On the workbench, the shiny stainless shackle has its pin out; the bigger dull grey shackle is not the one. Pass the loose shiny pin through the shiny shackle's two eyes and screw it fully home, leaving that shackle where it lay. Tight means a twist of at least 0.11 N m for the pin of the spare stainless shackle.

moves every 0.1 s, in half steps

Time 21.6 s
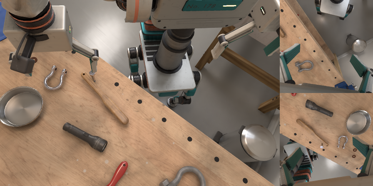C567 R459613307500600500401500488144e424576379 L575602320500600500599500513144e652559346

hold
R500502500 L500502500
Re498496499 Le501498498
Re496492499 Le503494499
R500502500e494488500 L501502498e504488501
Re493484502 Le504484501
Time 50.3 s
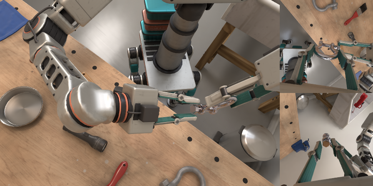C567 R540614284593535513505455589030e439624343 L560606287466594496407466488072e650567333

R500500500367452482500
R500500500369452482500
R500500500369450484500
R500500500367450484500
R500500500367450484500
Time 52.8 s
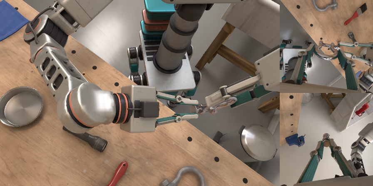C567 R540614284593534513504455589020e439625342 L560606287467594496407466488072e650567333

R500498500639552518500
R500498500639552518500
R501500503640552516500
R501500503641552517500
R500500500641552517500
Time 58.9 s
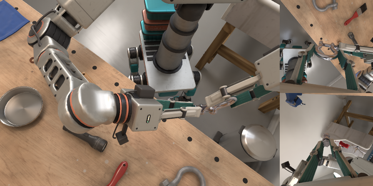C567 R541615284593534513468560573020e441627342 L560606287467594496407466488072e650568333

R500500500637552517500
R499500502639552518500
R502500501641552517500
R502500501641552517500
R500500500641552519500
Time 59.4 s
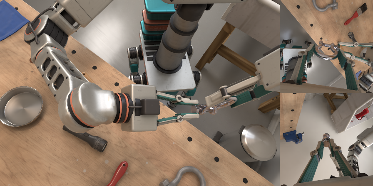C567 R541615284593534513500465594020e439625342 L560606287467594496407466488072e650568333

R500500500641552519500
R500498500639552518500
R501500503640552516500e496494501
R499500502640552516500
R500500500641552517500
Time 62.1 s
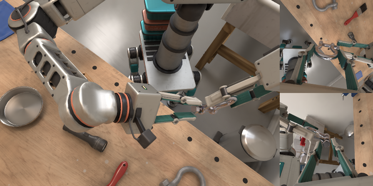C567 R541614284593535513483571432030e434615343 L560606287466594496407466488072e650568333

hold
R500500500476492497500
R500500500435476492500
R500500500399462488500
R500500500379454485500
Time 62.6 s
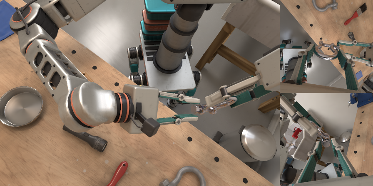C567 R541614284593535512497541409030e434616343 L560606287466594496407466488072e650568333

R500500500371452483500
R502500501367452482500
R501500503367452484500
R501500503367452484500
R500500500367452484500e511520497
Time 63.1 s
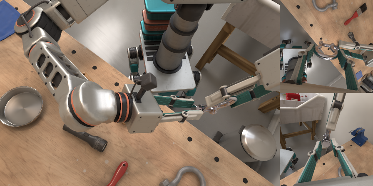C567 R541615284593534512529449419030e436619343 L560606287466594496407466488072e650568333

R500500500367450484500
R500500500369450484500
R500500500369450484500
R500500500367452484500
R500500500367452484500
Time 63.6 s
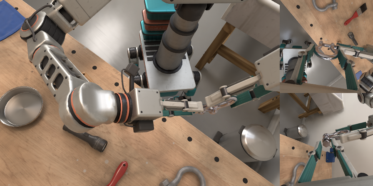C567 R541615284593534512534406508030e438623343 L560606287466594496407466488072e650568333

R500498500367452484500
R500500500367450484500
R500500500367450484500
R500500500369450484500
R499500502369450484500
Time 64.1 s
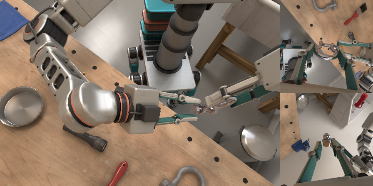C567 R541615284593535513505454589030e439625342 L560606287466594496407466488072e650568333

R500498500367450482500
R500500500367450482500
R500500500367452484500
R500500500367452484500
R501500503367450484500
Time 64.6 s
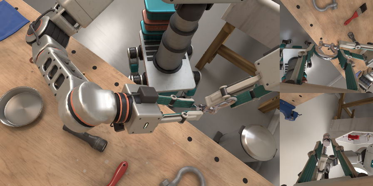C567 R541614284593534512472547583030e440626342 L560606287466594496407466488072e650568333

R501500503379454485500
R500500500397460487500
R500500500421472490500
R500500500447482494500
R500500500471490497469
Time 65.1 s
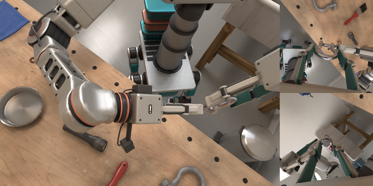C567 R541615284593535512463587532030e441628342 L560606287466594496407466488072e650568333

hold
R500500500496498499500
R500500500
hold
hold
R500498500524508503500e504504499
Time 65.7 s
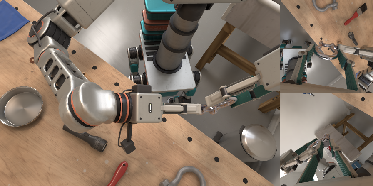C567 R541615284593535512463589528020e441628342 L560606287467594496407466488072e650567333

R500498500567524508500
R500500500607540512500
R500500500629548515500
R500500500637550517500
R500500500640552516500
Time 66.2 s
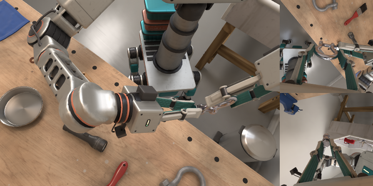C567 R541615284593535513472544585020e441627342 L560606287467594496407466488072e650567333

R500500500640552516500
R499500502640552516500
R500498500640552516500
R500498500641552519500
R502500501641552517500
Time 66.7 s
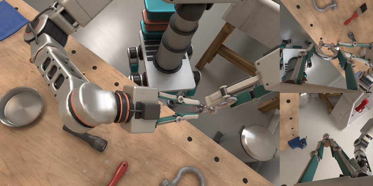C567 R541615284593534513508447584020e439625342 L560606287467594496407466488072e650567333

R500500500641552517500
R500500500640552516500e496494501
R500500500639552518500
R500498500641552519500
R500498500641552517500
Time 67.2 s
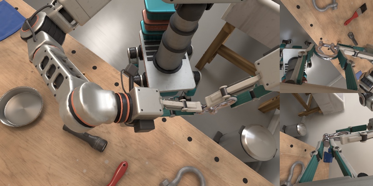C567 R541615284593535512536407493020e438622343 L560606287467594496407466488072e650567333

R500500500641552517500
R500500500640552516500
R500500500640552516500
R500500500641552517500
R500498500641552517500
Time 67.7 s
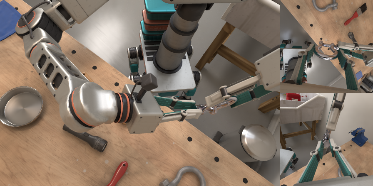C567 R541615284593534512524467409020e436619343 L560606287467594496407466488072e650567333

R500500500641552519500
R500500500641552519500
R500500500640552516500
R500500500615544513500
R500498500573526508500
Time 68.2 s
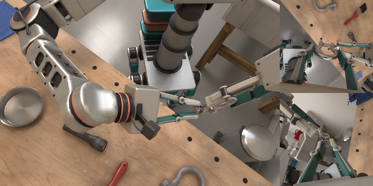C567 R541615284593535512488560421020e434616343 L560606287467594496407466488072e650567333

R499498502534512504500
hold
R500500500
R500500500
R500500500500500500514
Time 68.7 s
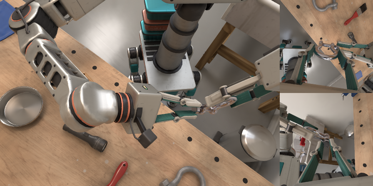C567 R541615284593535512483571432020e434615343 L560606287466594496407466488072e650567333

R500500500500500500510
hold
hold
R500500500492498498500
R500500500458484493500
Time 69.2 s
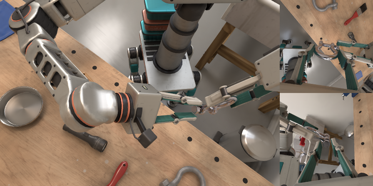C567 R541615284593535512484569430030e434615343 L560606287466594496407466488072e650567333

R500500500418468489500
R500500500387458486500
R502500501373454486500
R502500501369452484500e509522499
R501500503367450484500
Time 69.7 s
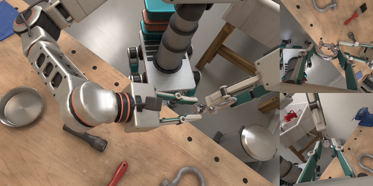C567 R541615284593535512515495401030e435618343 L560606287466594496407466488072e650567333

R499500502367450484500
R498498499367452484500
R500500500367452484500
R500500500367450484500
R502500501369450484500
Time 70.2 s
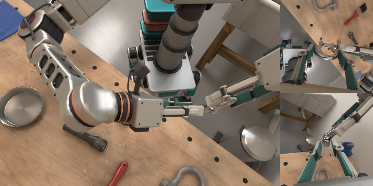C567 R541615284593535512536417458030e437621343 L560606287466594496407466488072e650568333

R500500500369450484500
R500500500369452482500
R500500500367452482500
R500500500367450484500
R500500500367450484500
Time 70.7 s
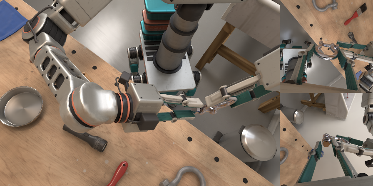C567 R541615284593534513522420555030e439624342 L560606287466594496407466488072e650568333

R500500500367450484500
R499502502367452484500
R499500502367452484500
R500498500367450484500
R500500500367450484500
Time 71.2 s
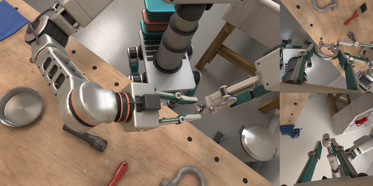C567 R541615284593535512486501599030e440626342 L560606287466594496407466488072e650568333

R500500500369450484500
R500500500369450482500
R500500500371452483500
R502500501387458486500
R500500500407466488500
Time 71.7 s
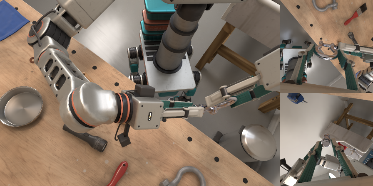C567 R541615284593534513464578552030e441627342 L560606287466594496407466488072e650568333

R500500500435476492500
R500500500459486496469
R500500500480492498500
hold
hold
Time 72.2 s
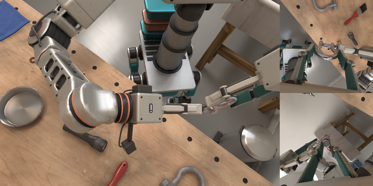C567 R541615284593535513463589528020e441628342 L560606287466594496407466488072e650568333

R500500500506502500500
R500498500544516505500e502504501
R500498500589532511500
R500498500621544515500
R499500502635550517500
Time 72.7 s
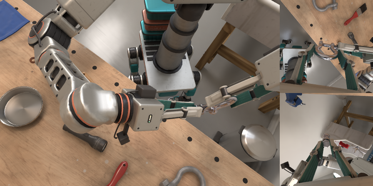C567 R541615284593535513467561572020e441628342 L560606287466594496407466488072e650568333

R499500502639552518500
R499500502639552518500
R500500500640552516500
R500500500641552517500
R500500500641552517500
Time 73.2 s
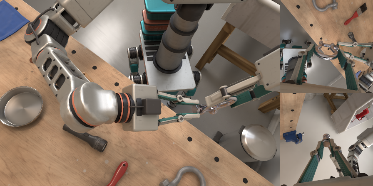C567 R541615284593535513500465594020e440626342 L560606287466594496407466488072e650568333

R500500500641552517500e497496501
R500498500640552516500
R500498500640552516500
R500500500641552517500
R500500500641552517500
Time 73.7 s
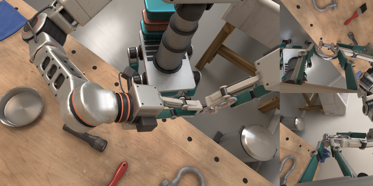C567 R541615284593534512533407514020e439624342 L560606287467594496407466488072e650567333

R500500500641552517500
R500498500640552516500
R500498500640552516500
R500498500640552516500
R500500500641552517500
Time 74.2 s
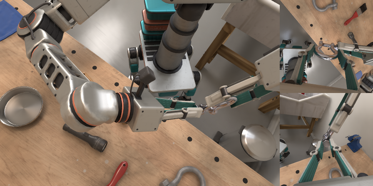C567 R542615284593534512530448420020e437621343 L560606287467594496407466488072e650567333

R500500500641552517500
R500500500641552517500
R500500500640552516500
R500500500640552516500
R500500500633548516500
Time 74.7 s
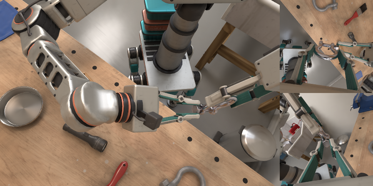C567 R542615284593535512495546411020e435617343 L560606287467594496407466488072e650567333

R500500500595534511500
R500498500553520506500
R499498502520508502500
hold
R500500500
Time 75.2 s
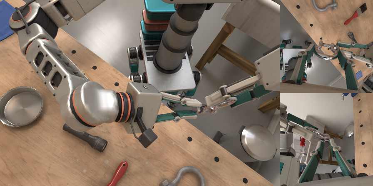C567 R542615284593535512482571432020e434615343 L560606287466594496407466488072e650567333

hold
R500500500500500500514
R500500500500500500510
hold
hold
R500500500478490497500
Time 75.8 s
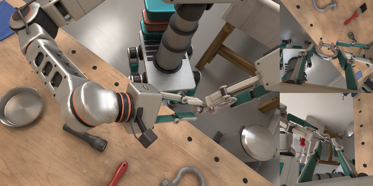C567 R542615284593535512483571431030e434615343 L560606287466594496407466488072e650567333

R500500500436476491500
R500500500399462488500e509520499
R499500502379456485500
R500500500371452485500
R500500500369452484500
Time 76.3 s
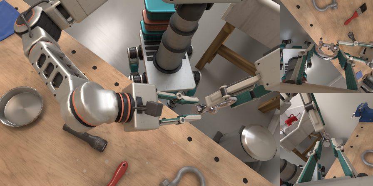C567 R542615284593535512511505401030e436618343 L560606287466594496407466488072e650567333

R500500500367450484500
R500500500367450484500
R502500501367450484500
R502498501367450484500
R500500500367452482500
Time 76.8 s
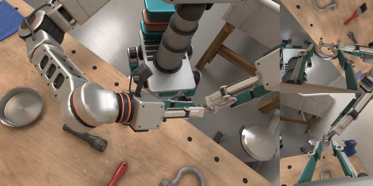C567 R542615284593535513536422449030e437621342 L560606287466594496407466488072e650567333

R500500500367452482500
R499500502369452484500
R500498500367450484500
R500500500367450484500
R500500500367450484500
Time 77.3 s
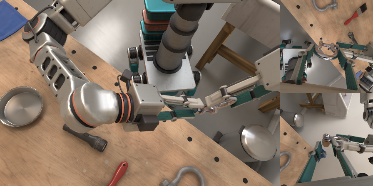C567 R542615284593534513525415547030e439624342 L560606287466594496407466488072e650567333

R500500500367452484500
R499500502369452484500
R499500502369450484500
R500500500367450484500
R500500500367450482500
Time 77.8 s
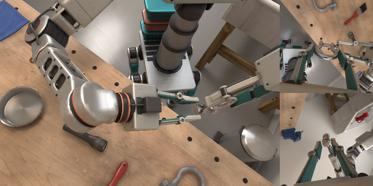C567 R541615284593535513490491599030e440626342 L560606287466594496407466488072e650567333

R500500500367450482500
R500500500367450484500
R500500500367452484500e509514499
R502500501379456485500
R502500501397462487500
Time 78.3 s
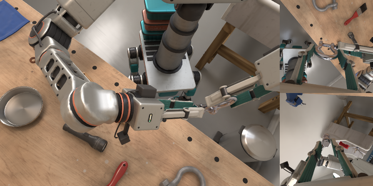C567 R542615284593535512465574558030e441628342 L560606287466594496407466488072e650568333

R500498500421470490500
R500500500447480494500
R500500500471488497469
hold
R500500500496498499500
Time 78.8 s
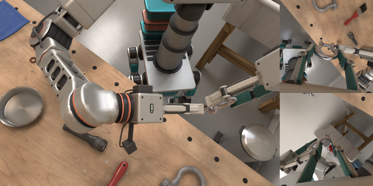C567 R542615284593535513463588528022e442628342 L560606287466594496407466488072e650567333

hold
hold
hold
R500500500524510503500
R500500500567526508500
R500500500607540514500
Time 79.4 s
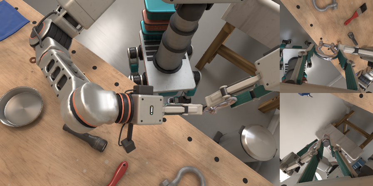C567 R542615284593535513463583542020e442628342 L560606287466594496407466488072e650567333

R500500500629548515500
R500500500637552517500
R500500500639552518500
R499500502639552518500
R499500502640552516500
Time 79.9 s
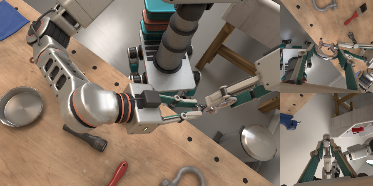C567 R542615284593535513485505599020e440626342 L560606287466594496407466488072e650568333

R502500501641552517500e496496501
R500500500641552517500
R500500500641552517500
R500500500641552519500
R499498502639552518500
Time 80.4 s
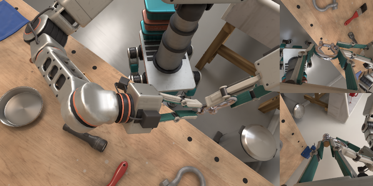C567 R542615284593534512523419554020e439625342 L560606287467594496407466488072e650567333

R500500500639552518500
R500500500641552517500
R500500500641552517500
R500500500641552517500e496492501
R500498500640552516500
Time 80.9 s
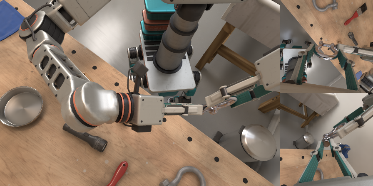C567 R542615284593535512536420451020e437622342 L560606287467594496407466488072e650567333

R500500500640552516500
R500500500640552516500
R500500500641552517500
R502500501641552517500
R500500500641552517500
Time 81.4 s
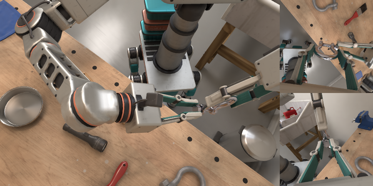C567 R542615284593535512510507401020e436619343 L560606287467594496407466488072e650568333

R500498500641552517500
R500498500615542515500
R500498500573526508500
hold
hold
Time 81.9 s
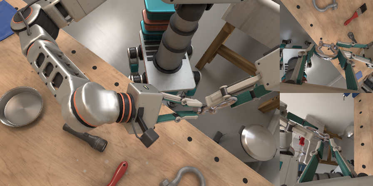C567 R542615284593535513483570431020e435616343 L560606287467594496407466488072e650567333

hold
hold
R500500500500500500514
R500500500500500500510
hold
